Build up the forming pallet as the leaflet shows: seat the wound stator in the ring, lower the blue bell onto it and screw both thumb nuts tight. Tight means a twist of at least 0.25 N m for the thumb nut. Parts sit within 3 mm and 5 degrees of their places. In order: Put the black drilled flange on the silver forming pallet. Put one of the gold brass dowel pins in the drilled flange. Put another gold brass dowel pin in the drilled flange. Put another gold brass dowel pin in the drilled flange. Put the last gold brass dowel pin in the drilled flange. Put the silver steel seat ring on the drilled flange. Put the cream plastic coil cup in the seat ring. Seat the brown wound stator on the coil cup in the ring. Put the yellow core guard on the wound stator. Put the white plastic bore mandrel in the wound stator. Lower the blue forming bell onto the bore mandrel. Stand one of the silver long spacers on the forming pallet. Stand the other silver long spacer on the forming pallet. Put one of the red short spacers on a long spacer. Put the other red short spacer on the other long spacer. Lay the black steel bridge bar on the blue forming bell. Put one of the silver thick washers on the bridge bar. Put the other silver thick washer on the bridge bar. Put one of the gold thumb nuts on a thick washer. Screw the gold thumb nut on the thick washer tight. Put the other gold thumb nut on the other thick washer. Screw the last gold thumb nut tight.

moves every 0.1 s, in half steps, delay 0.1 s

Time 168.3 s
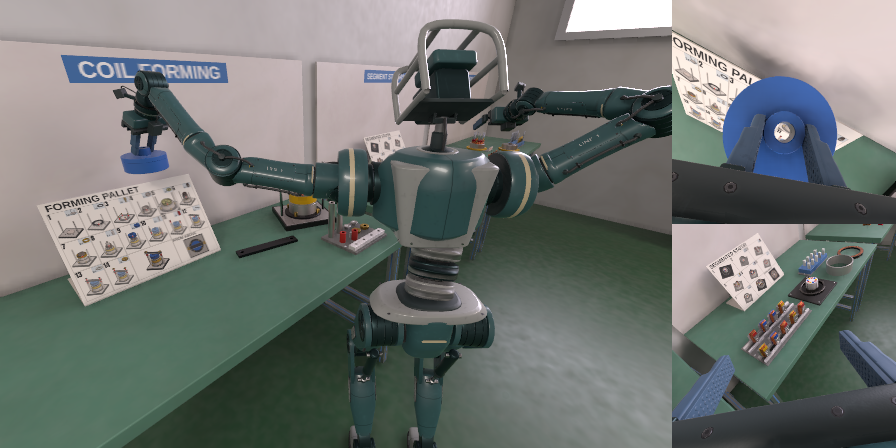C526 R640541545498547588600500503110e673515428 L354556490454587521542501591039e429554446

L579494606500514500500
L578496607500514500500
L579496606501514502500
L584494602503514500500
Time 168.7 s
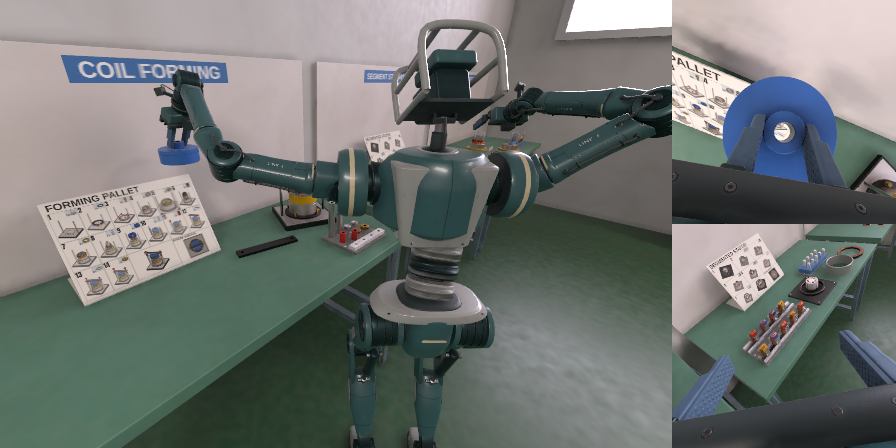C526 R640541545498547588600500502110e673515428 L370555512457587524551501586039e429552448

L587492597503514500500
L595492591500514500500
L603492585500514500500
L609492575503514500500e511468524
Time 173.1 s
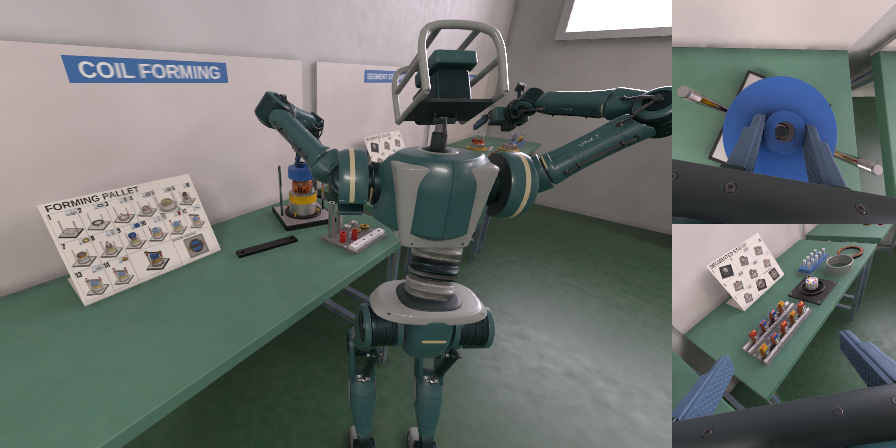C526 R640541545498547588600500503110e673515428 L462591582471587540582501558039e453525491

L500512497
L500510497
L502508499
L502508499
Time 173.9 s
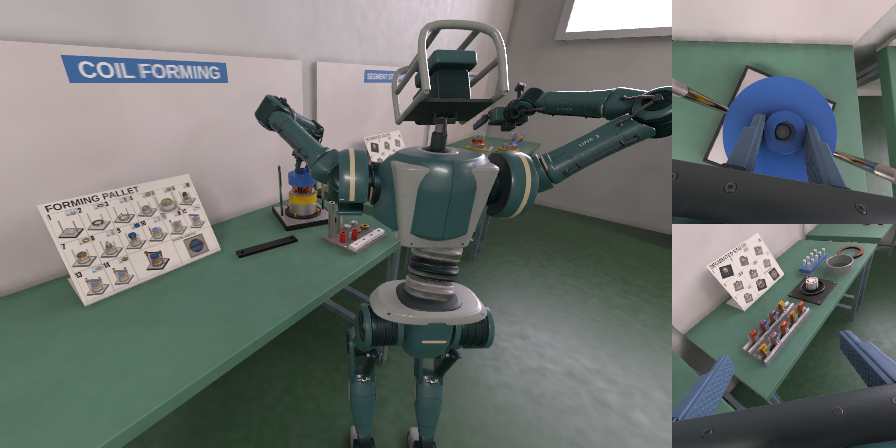C526 R640541545498547588600500503110e673515428 L462597582471587540582501557039e452527493

hold
hold
L500502500
L500510500
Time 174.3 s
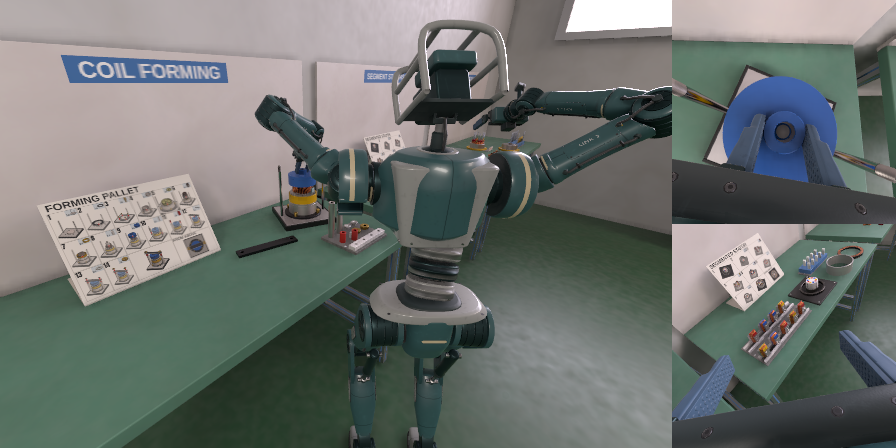C526 R640541545498547588600500503110e673515428 L462597582471587540582501557039e452527493

L500514497
L500510497
L502504499
hold
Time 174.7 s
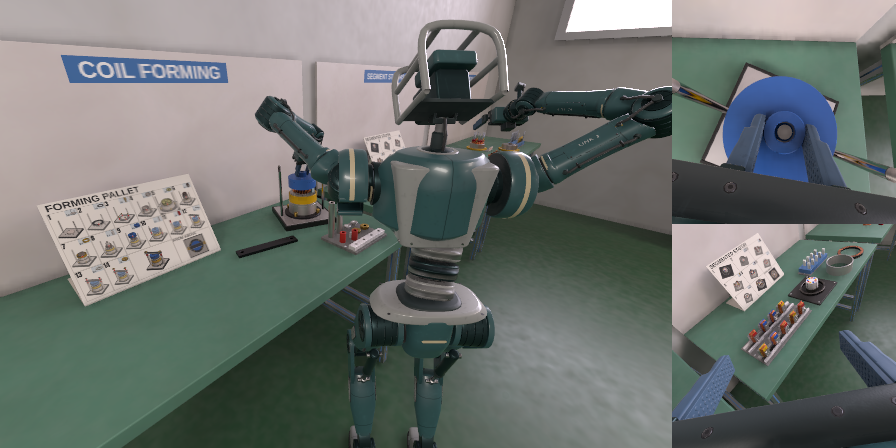C526 R640541545498547588600500503110e673515428 L462601582471587540582501557039e452528493

hold
L500500500500500500510
hold
hold
hold
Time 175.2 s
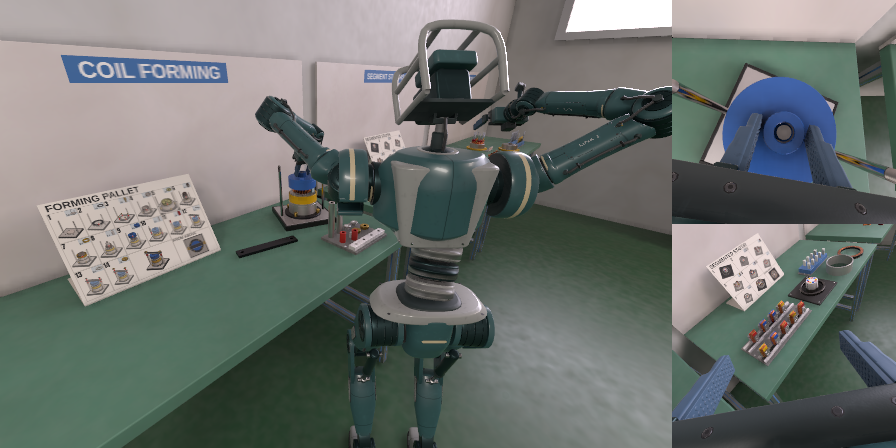C526 R641541545498547588600500503110e673515428 L462600582471586541582501558049e452528493

L499494498
L499478498
L502466499500502500500
L505464496500504500500
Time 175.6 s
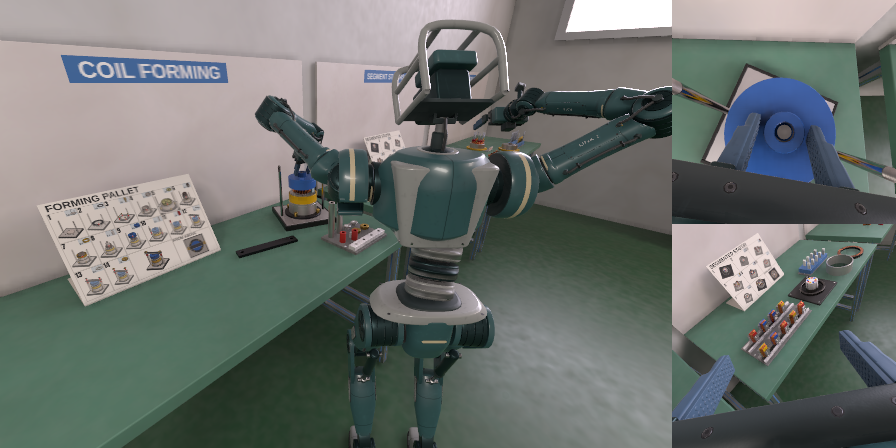C526 R640541545498547588600500503110e673515428 L462599582471587541582501557049e452527493

L513470485502512499500
L524480469503526500500
L536494452506544501500
L550504436507558499500
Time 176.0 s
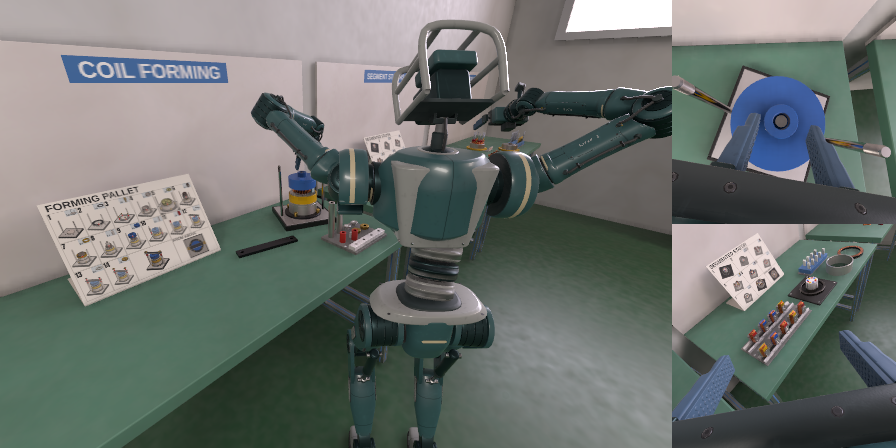C526 R641541545498547588600500503110e673515428 L465592578475586544587500549049e450525487

L556508432509564498493e434552422
L556510432509564498500
L549510439506558498500
L541510448504548499500
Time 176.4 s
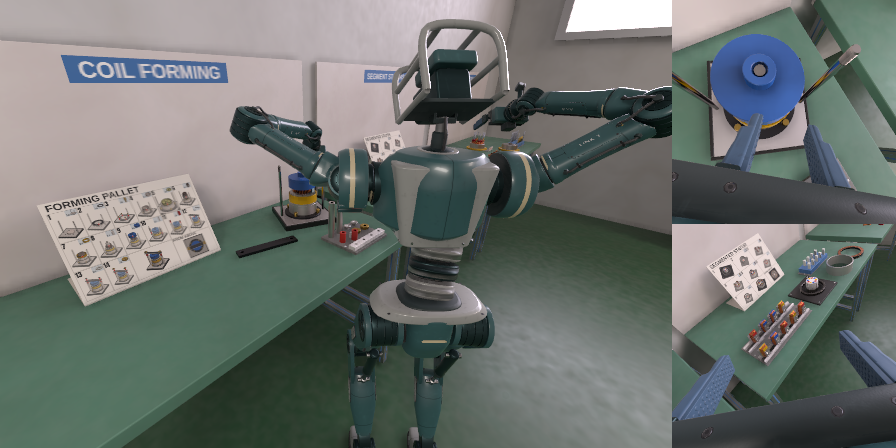C526 R640541545498547588600500503110e673515428 L476593565498583556600498507042e437535472

L537510453504544499500
L539512449504546499500
L545516440506554498500
L553518428506562498500
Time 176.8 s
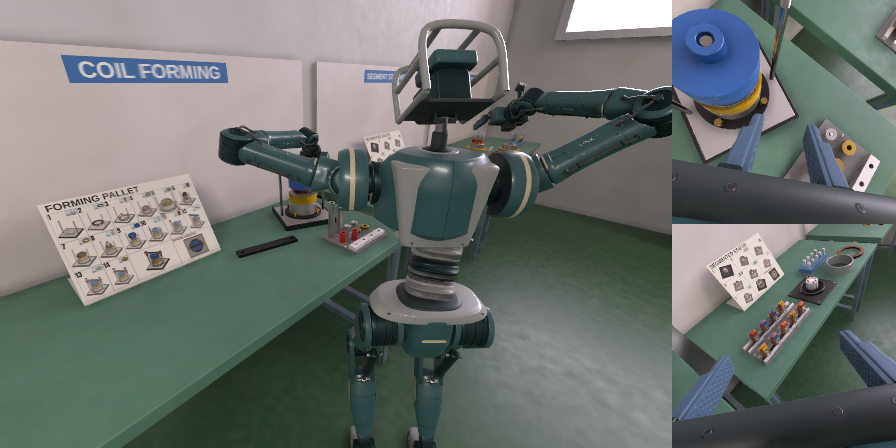C526 R641541545498547588600500503110e673515428 L485596554518581556596498472042e431548462

L555520424507564499500
L553522428507558499500
L543522441506546498500
L527522459503532500500
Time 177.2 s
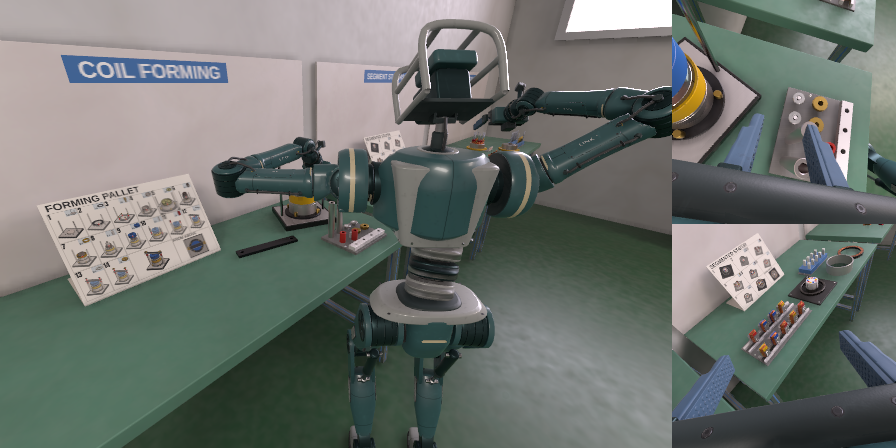C526 R640541545498547588600500503110e673515428 L496599539542578547575499433042e428568454

L514516476500518500500
L505508491500508500500
L502502499
hold
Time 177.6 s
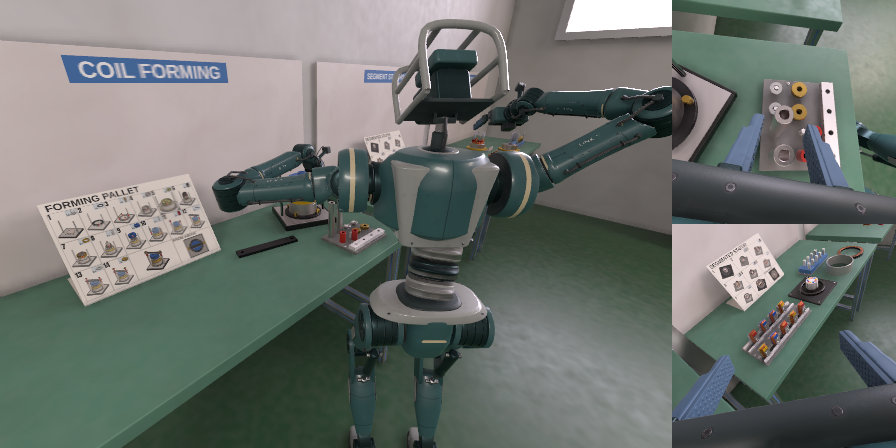C526 R641541545498547588600500503110e673515428 L500603533550577541563500422042e428575451

hold
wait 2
L498502501
hold
hold
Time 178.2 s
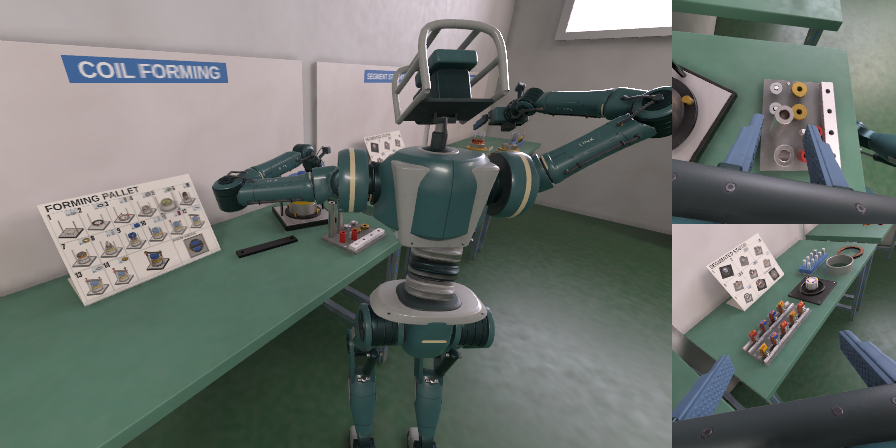C526 R641541545498547588600500503110e673515428 L500603533550577541563501422042e428575451

hold
L511504507
L521510514
L530518522
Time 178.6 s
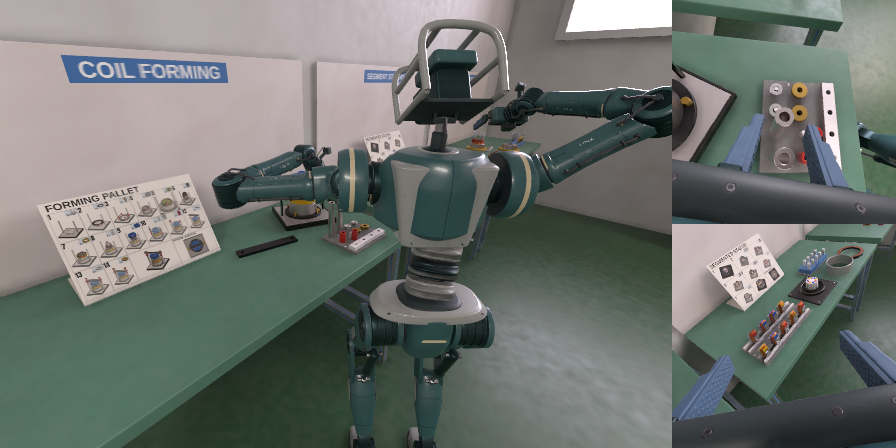C526 R640541545498547588600500503110e673515428 L501604534550577541563501422042e428573452

L532528526499498498500e506394544
L523538517e509432538
L511544507
L501544502
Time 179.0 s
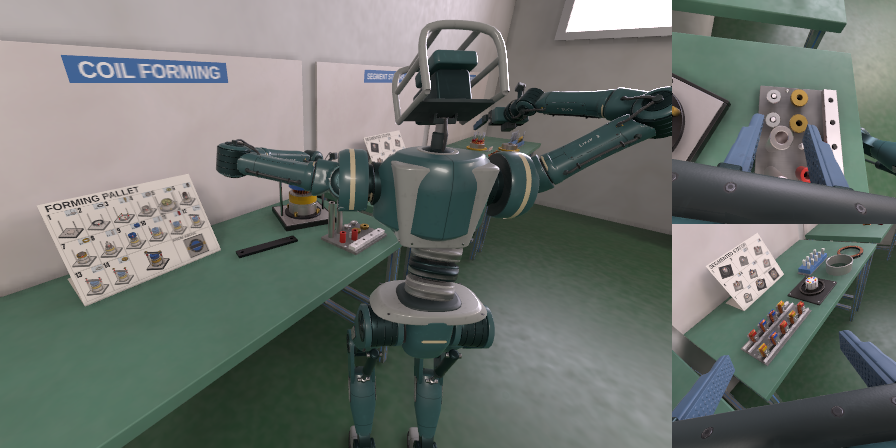C526 R641541545498547588600500503110e673515428 L507610538550577540564499423042e429554460

L500540500
L500532500
L500520500
L500510500
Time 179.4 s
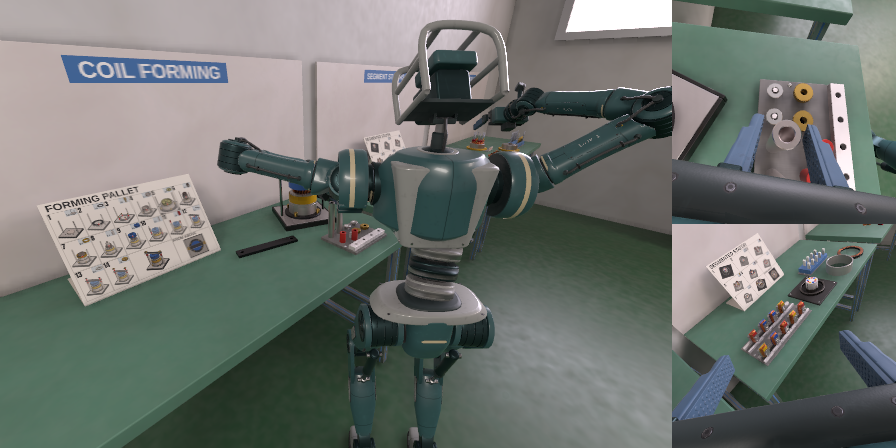C526 R641541545498547588600500503110e673516428 L507618538550577540563499423042e430553463

hold
hold
L500500500500500500460
L500500500500500500460
